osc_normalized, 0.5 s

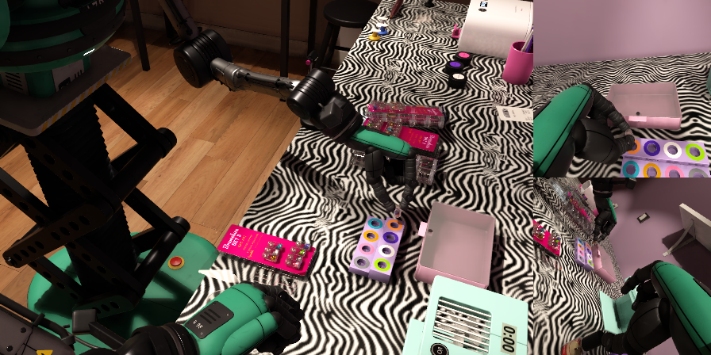R 558 -319 115, 48 32 -82, 24 85 47, 40, tips 15 9 125, 15 84 126, 6 43 74, -10 40 66, -22 40 60. L 640 5 69, 35 -36 -87, -89 -42 -19, 0, tips 16 -37 124, 16 -57 126, 7 -44 65, -10 -42 57, -21 -41 52. Camera 658 -595 614, -28 70 -66, 93 37 0

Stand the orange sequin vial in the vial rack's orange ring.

[0.000, 0.000, 0.000, 0.000, 0.000, 0.000, 0.18, 0.000, 0.000, 0.000, 0.000, 0.000, 0.000, 0.000, 0.000, 0.000, 0.000, 0.000, 0.000, 0.000, 0.000, 0.000, 0.007, 0.006, -0.061, -0.242, 0.119, 0.228, 1.00, 0.000, 0.000, 0.000, 0.000, 0.000, 0.000, 0.000, 0.000, 0.000, 0.000, 0.000, 0.000, 0.000, 0.000, 0.000]
